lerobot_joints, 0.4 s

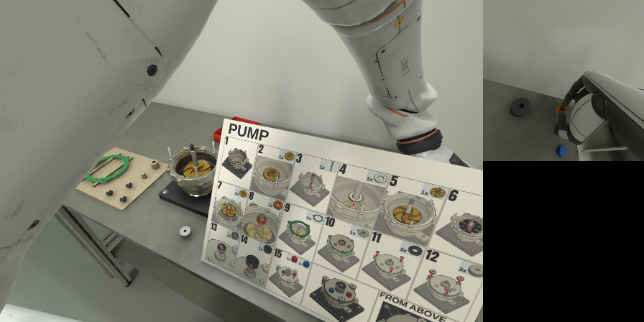R joints 40 50 78 -68 71 96, 481 -545 899, -4 -5 -100, -60 -80 6, 7, tips 24 45 155, 25 84 157, 9 64 89, -15 61 80, -31 59 72. Torso joints 586. Camera 136 -216 1321, 76 17 -63, 18 -98 -5
{"j1.pos": 39.9, "j2.pos": 49.8, "j3.pos": 78.3, "j4.pos": -68.0, "j5.pos": 71.1, "j6.pos": 95.6, "grip.pos": 5, "thumb_x.pos": 24.3, "thumb_y.pos": 45.1, "thumb_z.pos": 155.0, "index_x.pos": 25.3, "index_y.pos": 83.9, "index_z.pos": 156.8, "middle_x.pos": 9.2, "middle_y.pos": 63.8, "middle_z.pos": 89.1, "ring_x.pos": -14.6, "ring_y.pos": 60.9, "ring_z.pos": 79.5, "little_x.pos": -30.9, "little_y.pos": 59.1, "little_z.pos": 72.5, "t1.pos": 585.7}

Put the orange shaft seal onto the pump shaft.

{"j1.pos": 36.5, "j2.pos": 46.1, "j3.pos": 77.4, "j4.pos": -67.4, "j5.pos": 76.6, "j6.pos": 91.5, "grip.pos": 0, "thumb_x.pos": 25.4, "thumb_y.pos": 54.0, "thumb_z.pos": 151.6, "index_x.pos": 26.4, "index_y.pos": 75.9, "index_z.pos": 152.8, "middle_x.pos": 9.3, "middle_y.pos": 63.1, "middle_z.pos": 88.7, "ring_x.pos": -15.0, "ring_y.pos": 61.5, "ring_z.pos": 79.1, "little_x.pos": -30.2, "little_y.pos": 59.0, "little_z.pos": 72.5, "t1.pos": 585.7}
